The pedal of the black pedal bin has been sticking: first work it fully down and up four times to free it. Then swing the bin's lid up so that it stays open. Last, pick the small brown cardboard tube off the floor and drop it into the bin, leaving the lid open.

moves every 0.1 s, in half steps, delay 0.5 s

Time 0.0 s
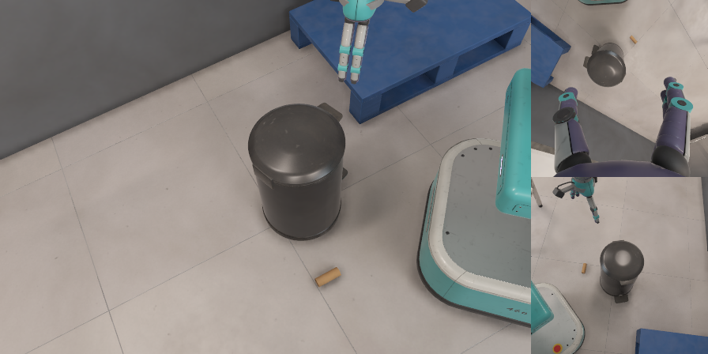C559 R520638396500600500469500405106t500437622i510562623m490562623e585576390

hold
R500502500
R500510500e500508500
R500518500e500520500
R500526500e500530500
R500534500e500536500
R500544500e500540500
R500552500e500542500
R500552500e500542500
R500546500e500542500
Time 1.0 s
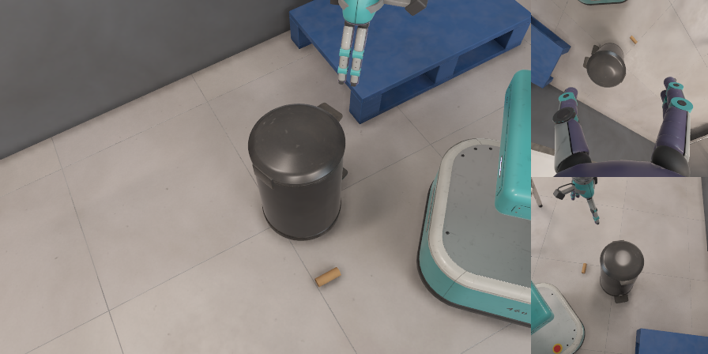C559 R520640396500600500469500405106t500437622i510562623m490562623e585578390

R500540500e500542500
R500540500e500542500
R500542500e500542500
R500542500e500542500
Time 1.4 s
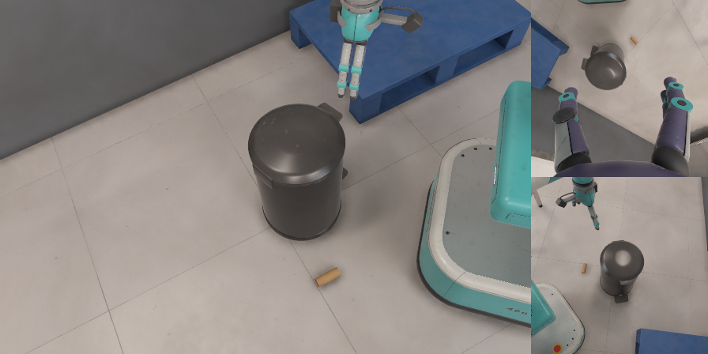C559 R520649396500600500469500405106t500437622i510562623m490562623e585586390

R500542500e500542500
R500540500e500542500
R500542500e500542500
R500542500e500542500
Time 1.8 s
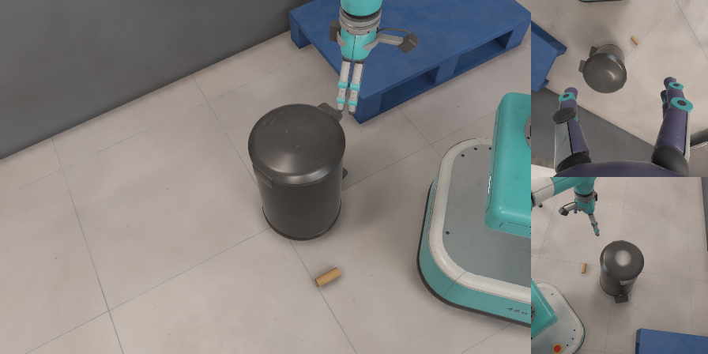C559 R520658396500600500469500405106t500437622i510562623m490562623e585595390

R500542500e500542500
R500538500e500542500
R500542500e500542500
R500542500e500542500
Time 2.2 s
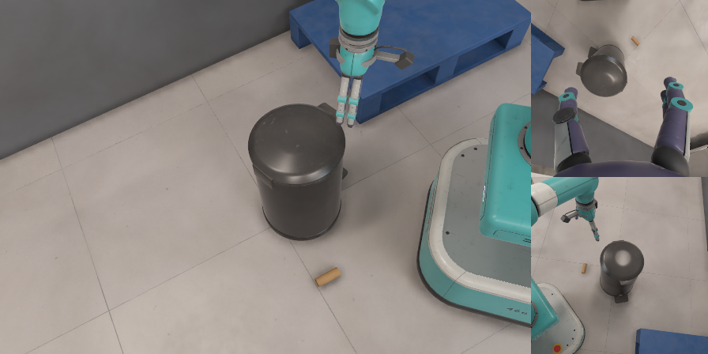C559 R520666396500600500469500405106t500437622i510562623m490562623e585603390

R500542500e500542500
R500542500e500542500
R500540500e500542500
R500540500e500542500
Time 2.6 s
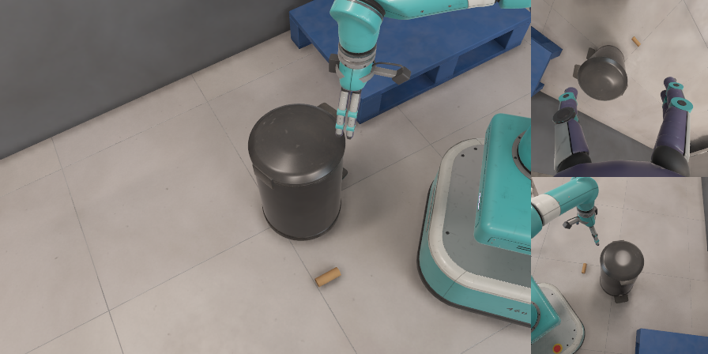C559 R520676396500600500469500405106t500437622i510562623m490562623e585612390

R500542500e500542500
R500544500e500542500
R500542500e500542500
R500542500e500542500
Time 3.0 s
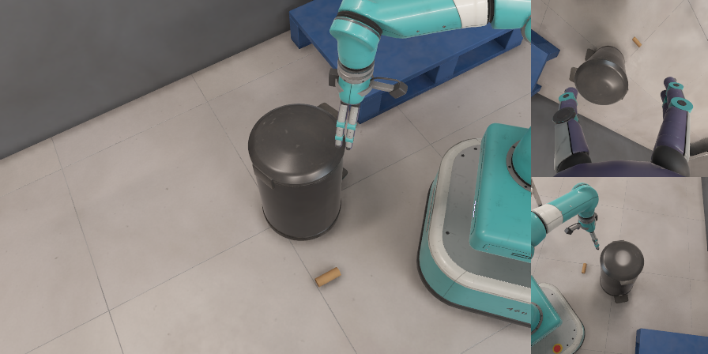C559 R520685396500600500469500405106t500437622i510562623m490562623e585621390

R501540502e500542500
R501538502e500542500
R500534500e500542500
R500528500e500540500
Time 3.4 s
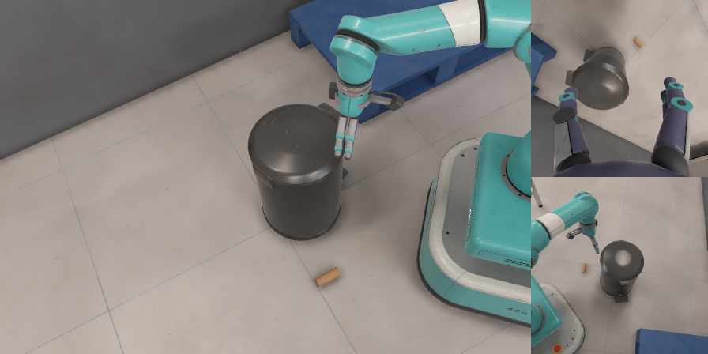C559 R520693395500600500469500405106t500437622i510562623m490562623e585630390

R500520500e500526500
R500510500e500512500
hold
hold
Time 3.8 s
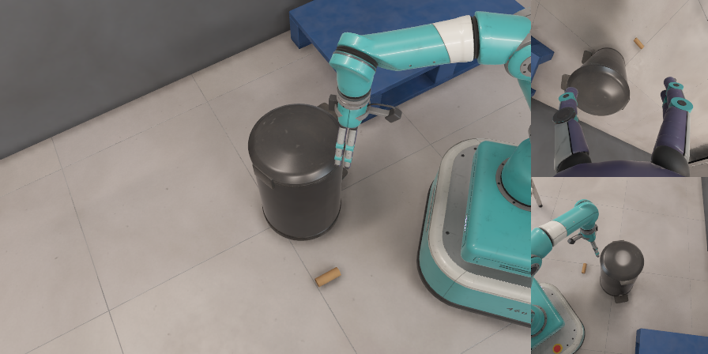C559 R520702396500600500469500405106t500437622i510562623m490562623e585639390

R507518512504496502500t500501500i500499500m500499500
R514538525511494504500t500510500i500490500m500490500
R524558537516490508500t500512500i500488500m500488500
R530570545520486510500t500511499i500489499m500489499
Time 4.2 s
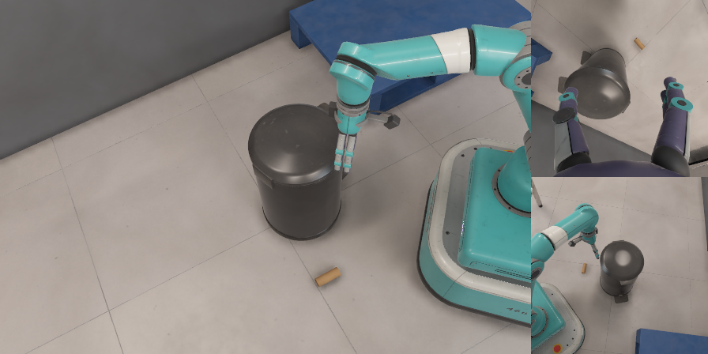C559 R520706396500600500469500405106t500437622i510562623m490562623e586645390

R531576549521486511500t500508499i500490499m500490499
R529576551520486512500t500507500i500489500m500489500
R529576551517484512500t500506500i500488500m500488500
R528576552517484512500t500506500i500488500m500488500
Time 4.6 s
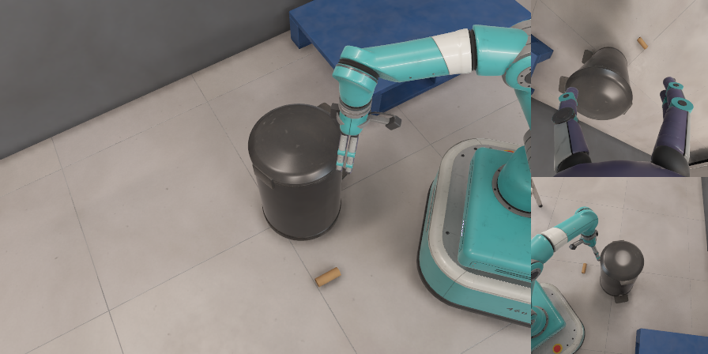C559 R521710398499600503471503404106t500439623i510560624m490560624e587644390

R526576553514482512500t500506500i500488500m500488500
R522576554510482513500t500507500i500488500m500488500
R519578556507480512500t500508500i500488500m500488500
R513578559504478515500t500509500i500488500m500488500
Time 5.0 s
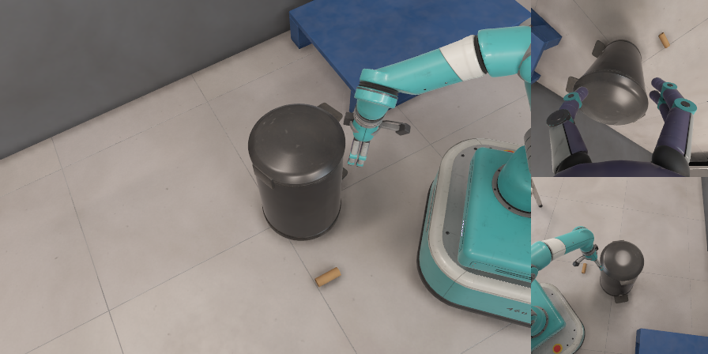C559 R527725408490598517480515403079t500452622i510545623m490545623e592641390

R508582562497474515500t500509500i500488500m500488500
R500586568491472515500t500511500i500488500m500488500
R495588575488470514500t500512500i500488500m500488500
R491586576484468515500t500512500i500494500m500494500
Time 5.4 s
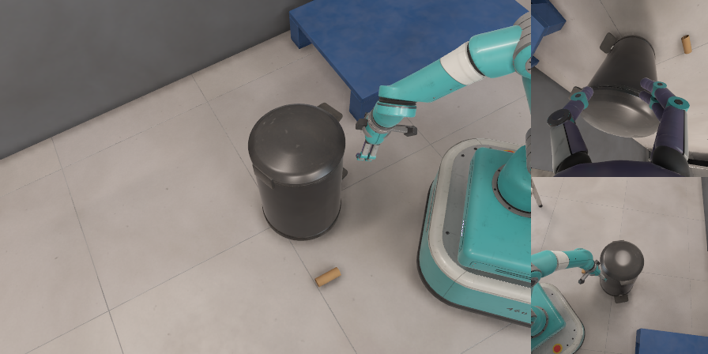C559 R533741420479595524491522403058t500459622i510531623m490531623e591642394

R487588574480468516500t500512500i500495500m500495500
R481590573481468518500t500513500
R474590571482470516500t500506498i500493498m500493498
R469588567484474512500t500503500i500499500m500499500
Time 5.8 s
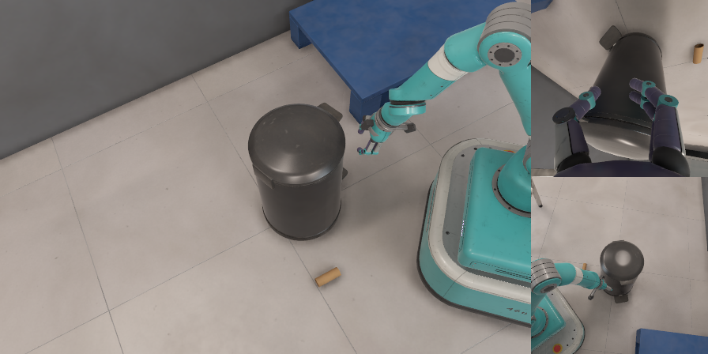C559 R534759432466592518506521402034t500469622i510518623m490518623e583650407

R464586558487478510500t500505499i500497499m500497499
R461584548489480509500t500512496i500493497m500493497
R459588532493484508500t500501500i500500499m500500499
R458590520497488505500t500499501i500503501m500503501
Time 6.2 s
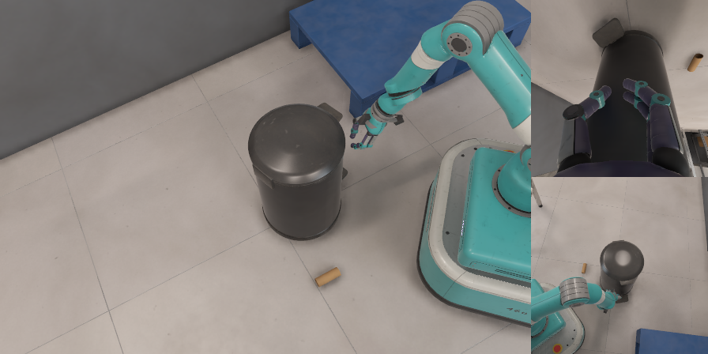C559 R532778446454589496527509404013t500484623i510511623m490511623e577668429

R466584509500494503500
R478572502501498502500t500498501
R489556499
R494540499
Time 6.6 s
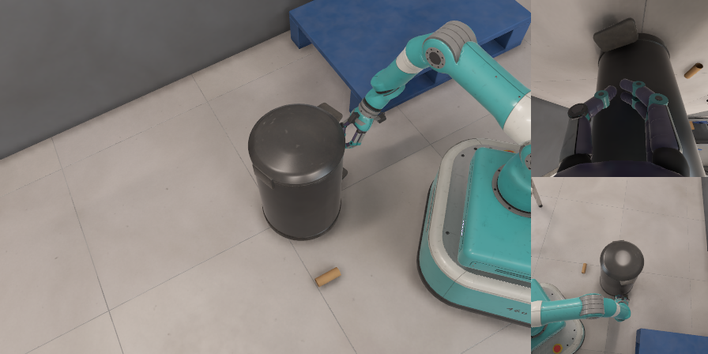C559 R525795457450584477543501410001t500491621i510506622m490506622e575693442

R497522500
R498508501
hold
hold
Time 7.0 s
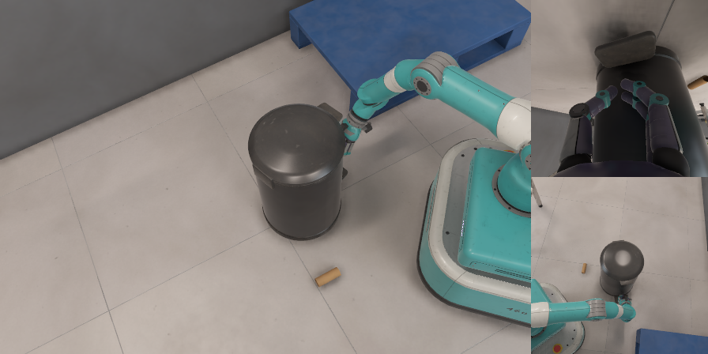C559 R519812458451582471549499413004t500490622i510509623m490509623e573715443

R500524500
R499546498
R500552497
R500544500
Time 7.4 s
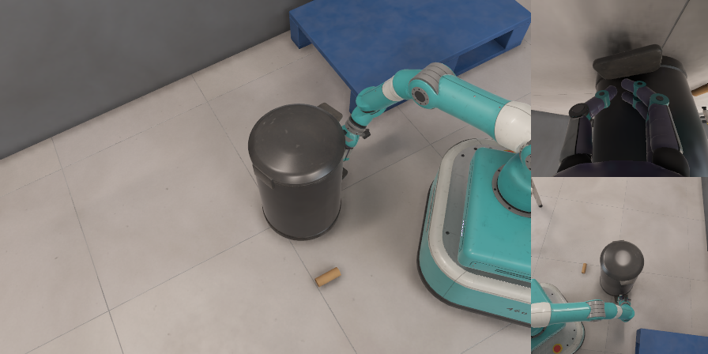C559 R518818458450582472549500413005t500490622i510509623m490509623e573721442

R500548500i500502502
R502548499i500502503
R503540498i500502504
R503530498
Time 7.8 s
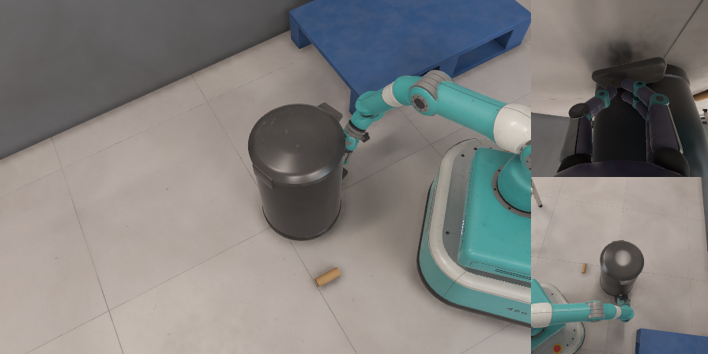C559 R518823458450582472549500413005t500490622i510508622m490509623e574726441

R502520499i500503504
R502510499i500504504
R502488499
R500464497
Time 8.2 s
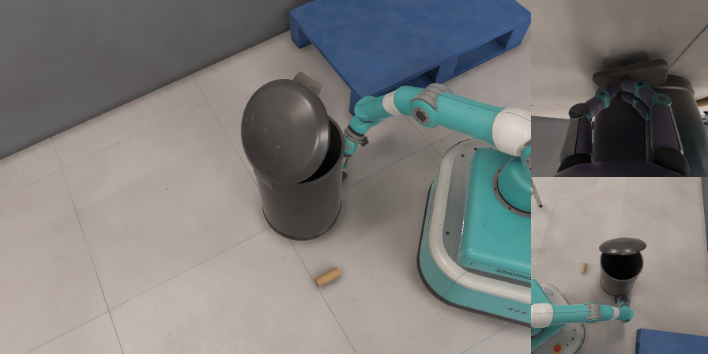C559 R517829458450582472549500413005t500490622i510508621m490509623e576735439

R499444498i500504502
R500444500i500502501
R502464499
R502492499i500499499
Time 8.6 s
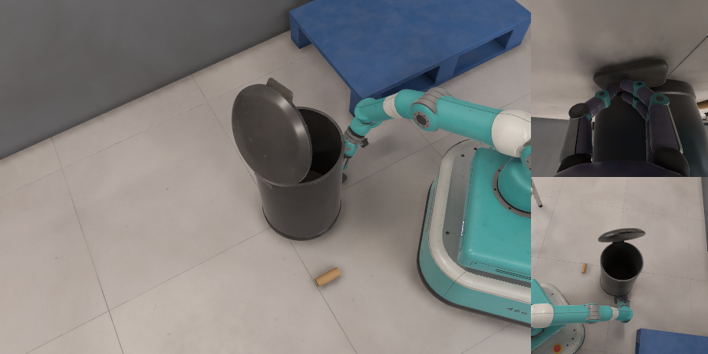C559 R518831458450582472548500412004t500490622i510508622m490509623e577738438

R500526500i500498498
R498550501i500498498
R500556500
R500546500i500499499
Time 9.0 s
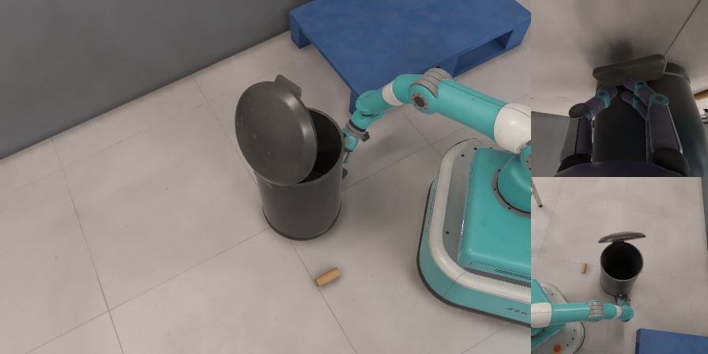C559 R518821458450582473548500412007t500490622i510512625m490509623e574725442

R500534500
R502530499i500501502
Ri500502503
R502508499
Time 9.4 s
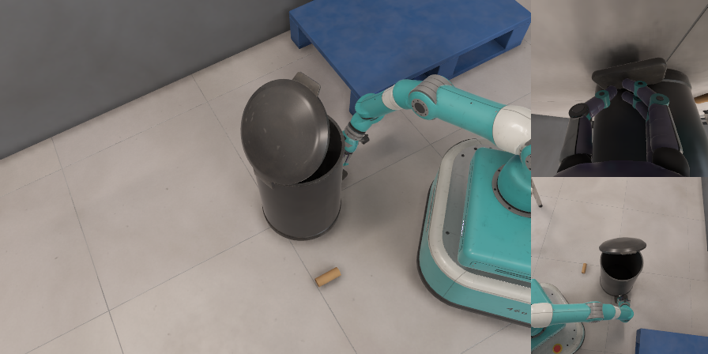C559 R518827458450582472549500413006t500490622i510510624m490509623e574729441

R503486498i500504504
R500462497
R500444500i500504503
R500444500
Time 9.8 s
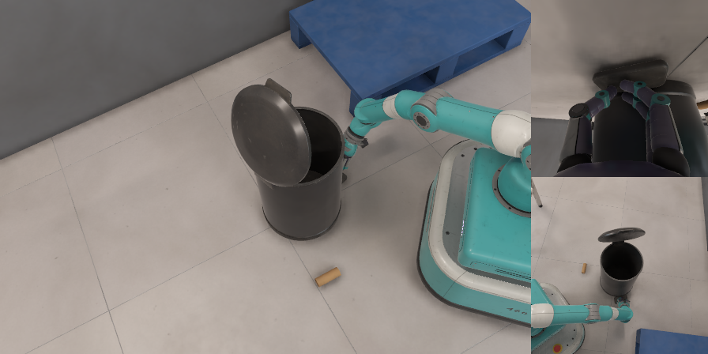C559 R518831458450582472549500413004t500490622i510507620m490509623e577739438

R502464499i500501500
R500492497i500498499
R500526500i500498498
R498550501
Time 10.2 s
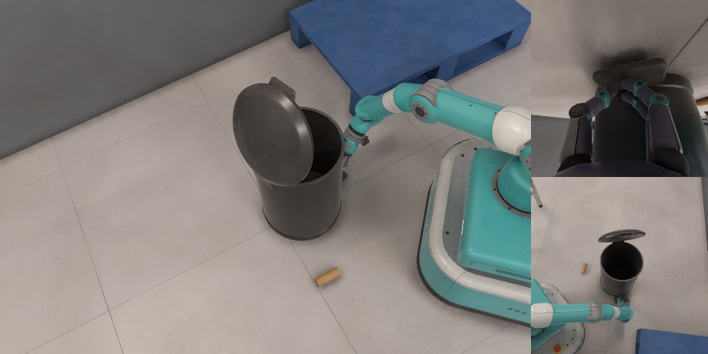C559 R518826458450582473548500412006t500490622i510510624m490509623e575732440

R500556500
R500546500
R500532500
R502530499
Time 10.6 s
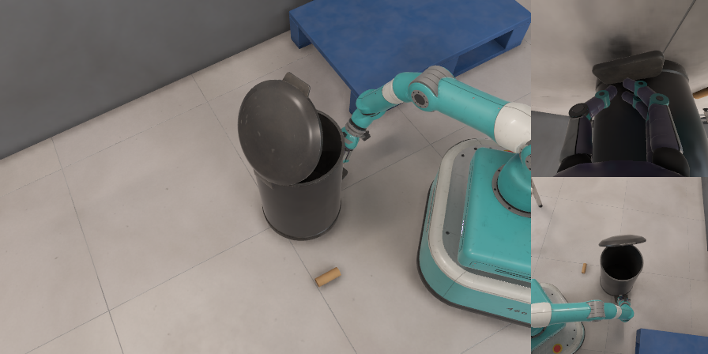C559 R518821458450582472548500412006t500490622i510511624m490509623e574723442

Ri500502503
R502508499
R503486498i500504504
R500462497i500504504
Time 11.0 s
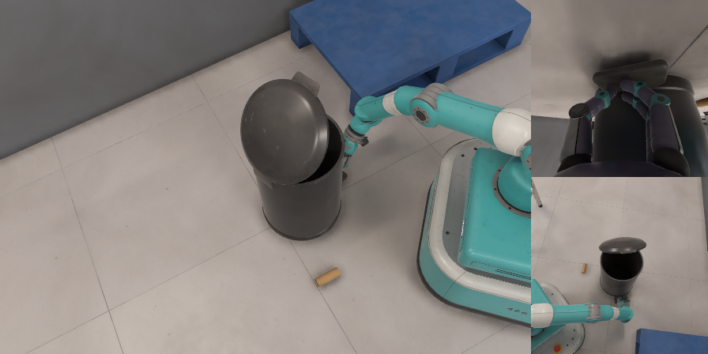C559 R518829458450582472549500413005t500490622i510508621m490509623e576735439

R500444500i500504503
R500444500
R502464499i500501500
R500490497i500498498
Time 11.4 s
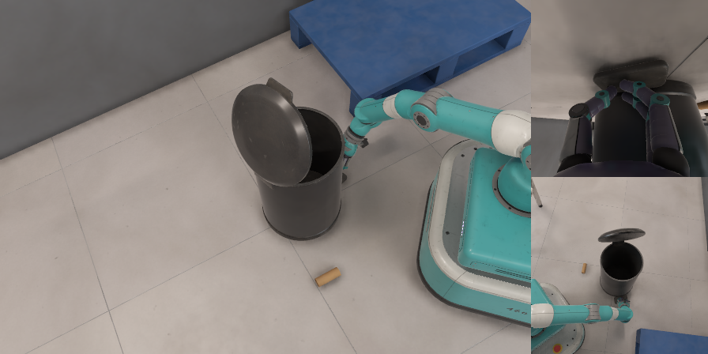C559 R518831458450582472548500413004t500490622i510507621m490509623e577739438

R500526500
R498552501
R500560500
R500552500
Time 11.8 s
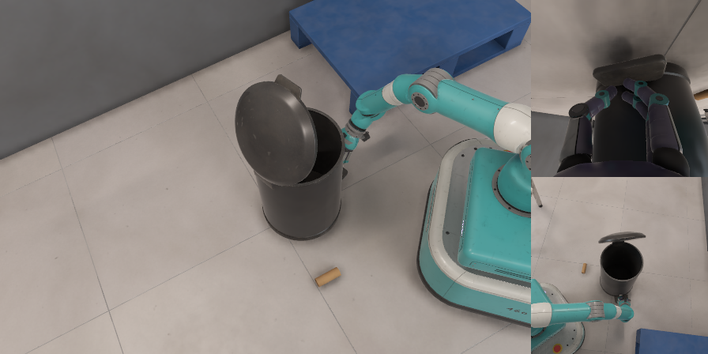C559 R518820458450582473548500412007t500490622i510512625m490509623e574724442

R502536499
hold
Ri500503503
Ri500505504
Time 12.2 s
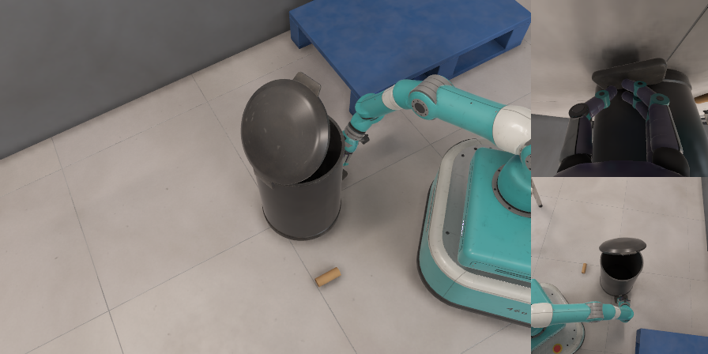C559 R518827458450582472549500413005t500490622i510509623m490509623e575729441

Ri500505505
Ri500506505
R502502499i500506505
R500490497i500507505
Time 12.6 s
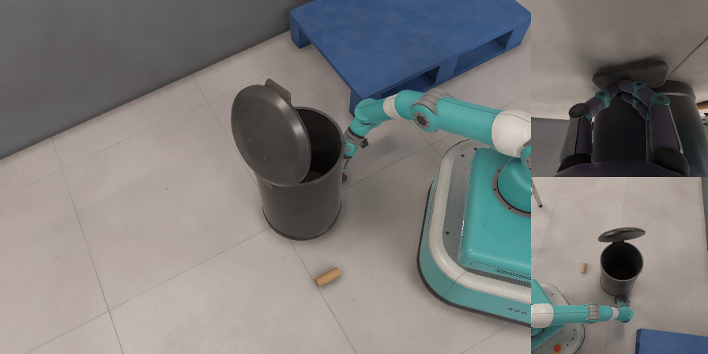C559 R518831458450582472549500413004t500490622i510506620m490509623e577739438

R500474497
R500456500i500506503
R504434505497498500500i500503501
R508412507494498502500i500501500
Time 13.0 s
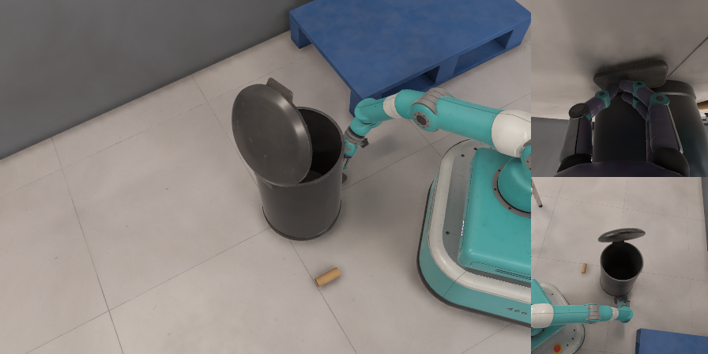C559 R518831458450582472548500413004t500490622i510507621m490509623e577738438

R510396510492494509500i500497498
R510390513487492515500i500496497
R509388511482488522500
R506390508480486526500
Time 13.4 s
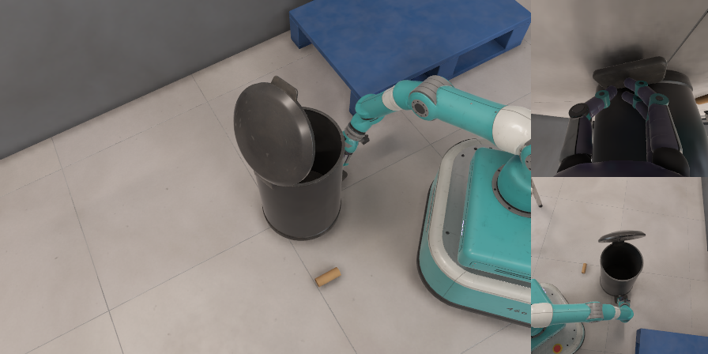C559 R518824458450582472548500412007t500490622i510513626m490509623e575730441

R502396503478486527500
R500400500477484528500
R499404498478484530500
R498406497478486530500
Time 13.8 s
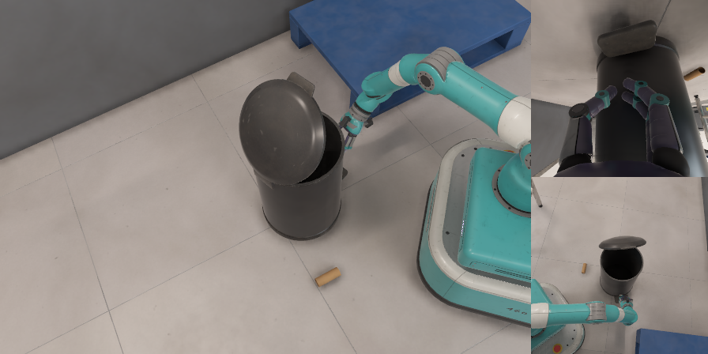C559 R520803460445576465552498414006t500490622i510511624m490509623e576711445

R495418494481486528500
R494434492484488522500
R494450492488492517500
R495464494490494513500
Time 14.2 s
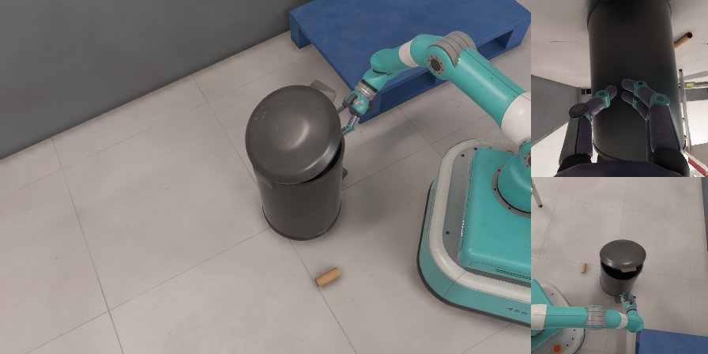C559 R520781460436558449561497421006t500490622i510510623m490509623e581703449

R498480497495496509500
R500492497
hold
R500500500
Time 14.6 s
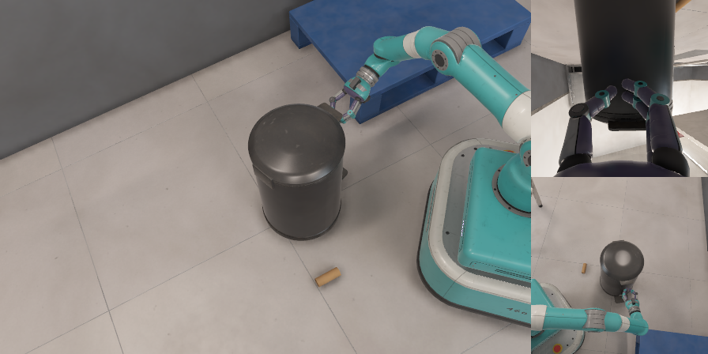C559 R519765459433540438567499426006t500490622i510510623m490509623e583701450

hold
hold
R493492495
R489482489
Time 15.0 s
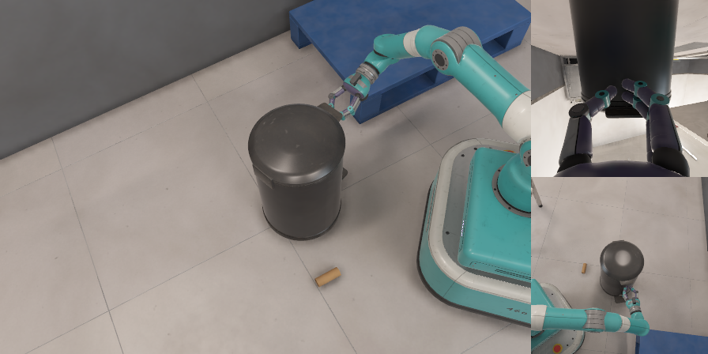C559 R518761458432535435569501428006t500490622i510510623m490509623e583701450

R489472489
R492464493
R496454495
R498444497
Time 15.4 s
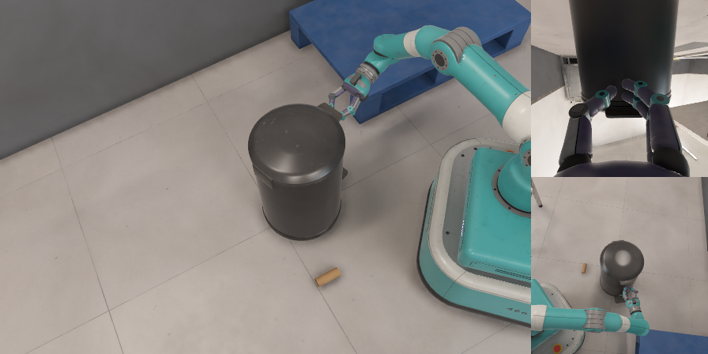C559 R518761458432534435569500428006t500490622i510510623m490509623e583702450

R491430492
R483418485
R473408475m500501500
R468404469
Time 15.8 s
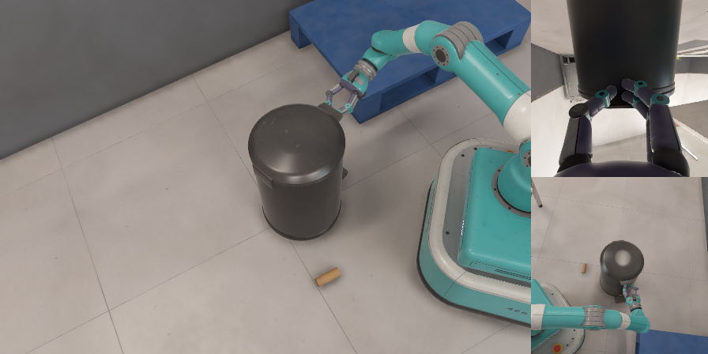C559 R516754456432534435569500428006t500490622i510510623m490509623e583696448

R463404463
R458406459
R451410454m500502501
R449414451
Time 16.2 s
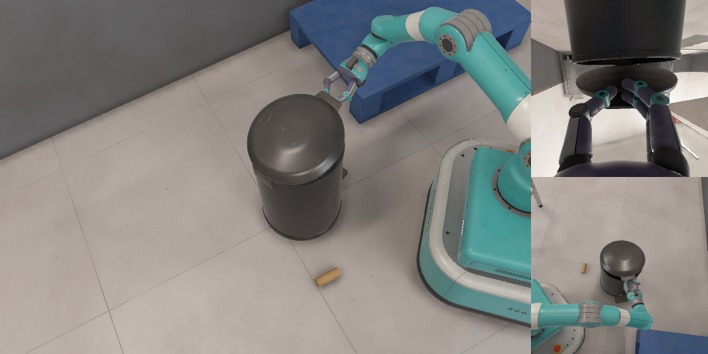C559 R514739454432535435569501428006t500490622i510510623m490509623e583685445

R445420446m500502501
R442428442
R436438438
R433446433500500503500
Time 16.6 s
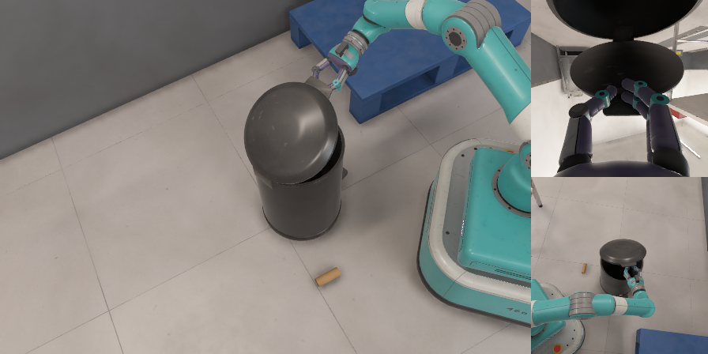C559 R506719446432535435569500428005t500490622i510510623m490509622e582673437

R429454431m500501501
R427464430497502502500
R433476433497502502500
R442486442
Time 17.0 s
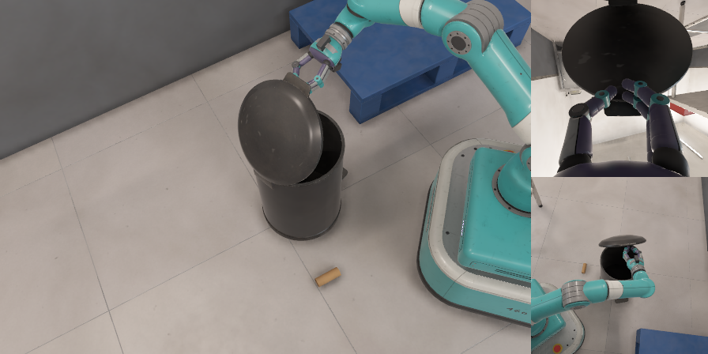C559 R494703435432535435569500428006t500490622i510510623m490509623e579666429

R453494456498504501500
R464498467
R478500479m500499499
R489500489
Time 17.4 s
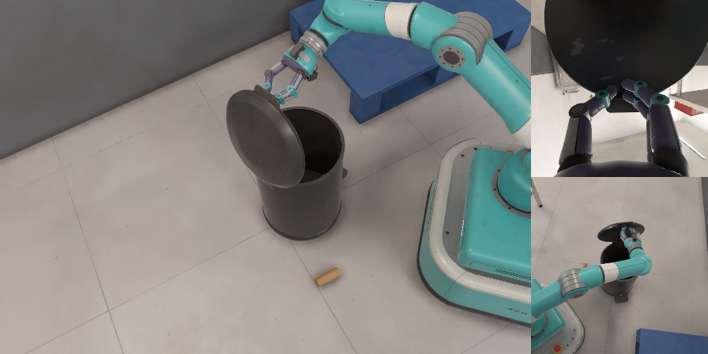C559 R479694420432533435569501428006t500490622i510510623m490510624e572666421

R505498506
R523500523
R536500536
R540500538
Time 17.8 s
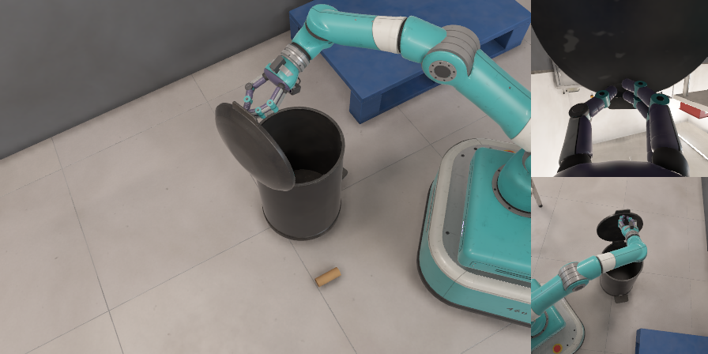C559 R470693411431533436568500427006t500490622i510510623m490511624e567669416

R529500528
hold
R501500502500498497500
hold
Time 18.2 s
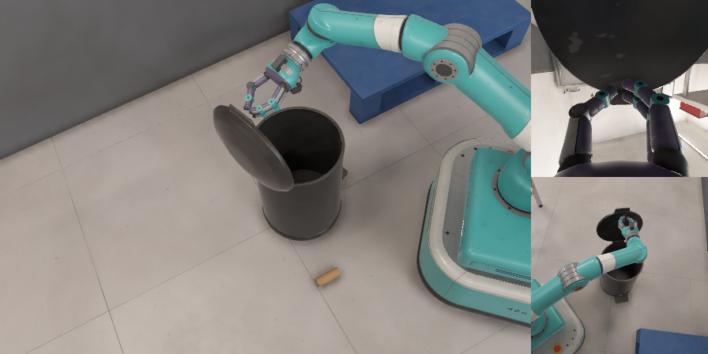C559 R472693413430532436568500426006t500490622i510510623m490509623e568668417

hold
R516504510498504497500t500497500i500503500m500503500
R530508519494508492500t500489500i500511500m500511500
R539518510485518484500t500481500i500519500m500519500
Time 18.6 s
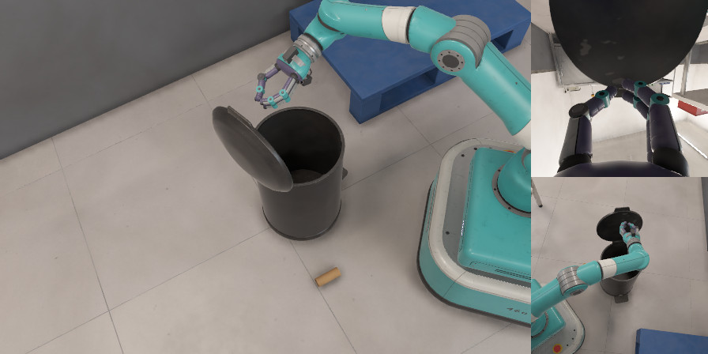C559 R477693418430532436568500426006t500490622i510510623m490509623e571666419

R538532493476528473500t500476500i500524500m500525500
R539538482473534468500
R539540475473538465500t500489500
R538542470473540465500
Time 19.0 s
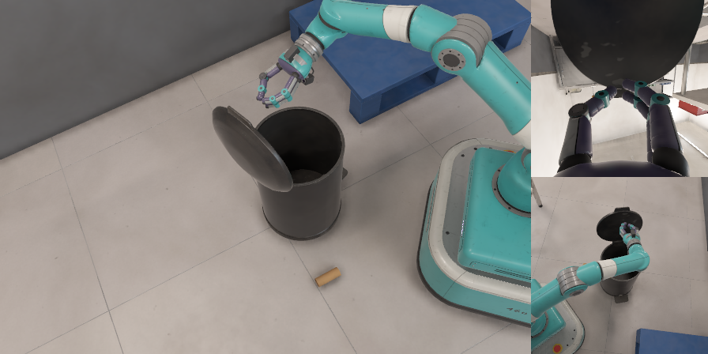C559 R479693419430533437567498426008t500488622i510511623m490511623e571665419

R538544468473540465500
R538544468473540468500
R538546465474540467500i500501500
R537548463475542469500
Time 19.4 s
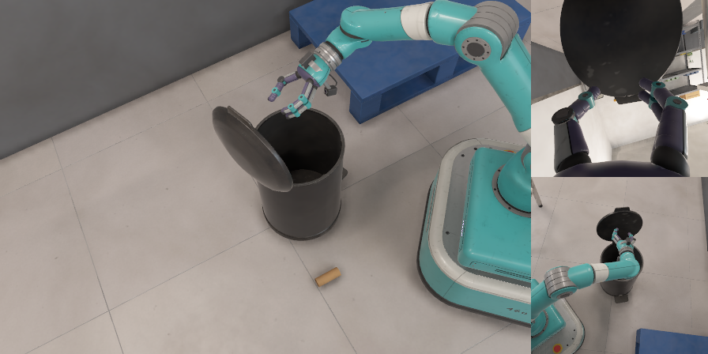C559 R487700418424536446547474416054t500465622i510534623m490534623e579656415

R536548462475542469500
R535548460475542469500
R535548460475542469500
R535550460475544469500
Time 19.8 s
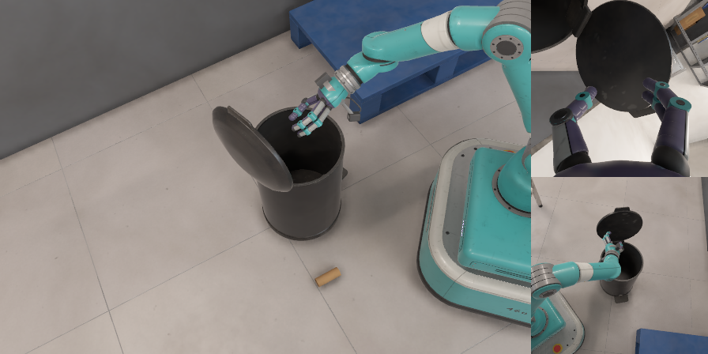C559 R494709412420545461512449415060t500462622i510536623m490537623e586647407

R532554460475544469500
R526554459477544470500
R524556459478544469500
R520560457478544469500
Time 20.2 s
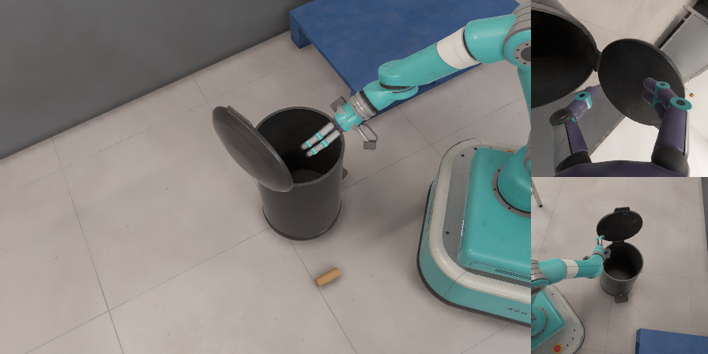C559 R502720404422557476474435428060t500462622i510537623m490537623e591643400

R515562458478544469500
R510566461479546470500
R506568462481548472500
R503572462481548472500
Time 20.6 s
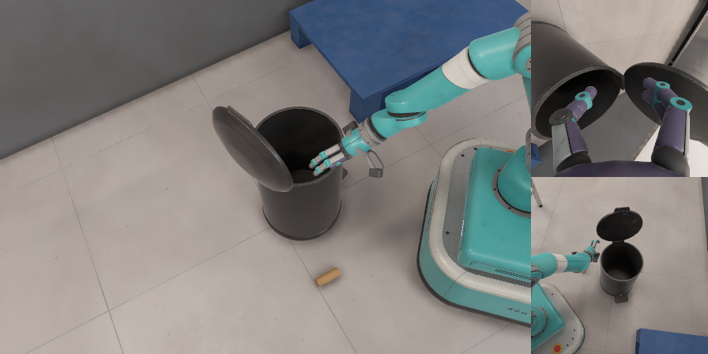C559 R508731396430571489440434454060t500462622i510537623m490537623e592642393

R503576465482548474500
R500578467483548475500
R498578468483550475500
R497580470484552477500
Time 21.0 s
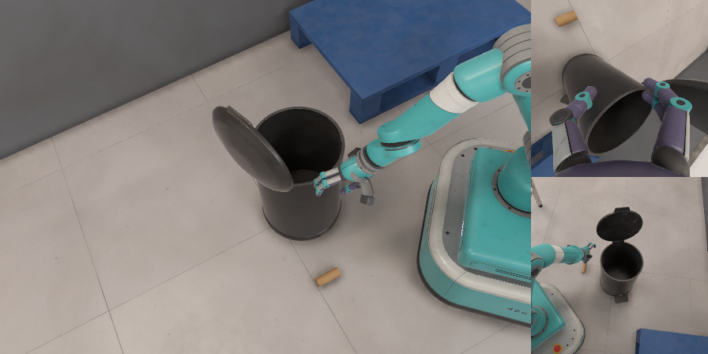C559 R511744388445584498417445488060t500462622i510537623m490537623e585645388

R495582471486552478500
R495586474487552477500
R496588475486552478500
R494594477487552480500
